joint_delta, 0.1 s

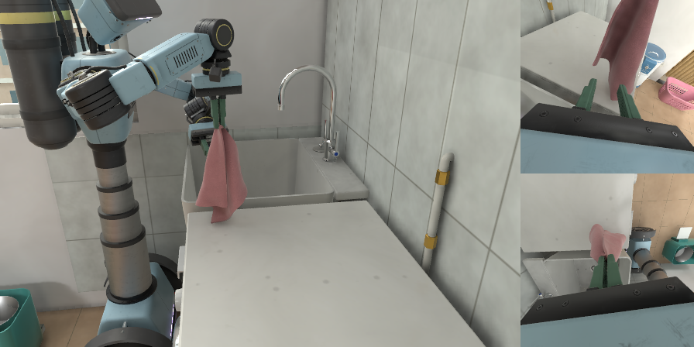R joints 112 72 -88 108 -76 109 118, 372 -387 1145, 0 0 -100, -98 -19 0, 4. L joints 68 2 -86 100 -143 41 36, 368 -256 1010, 25 -85 -47, -96 -29 0, 38. Torso joints 300. Camera 351 -1358 1427, 12 91 -40, 99 -13 -1

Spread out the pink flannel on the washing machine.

R499502501500502500598496 L513470495440530493480499
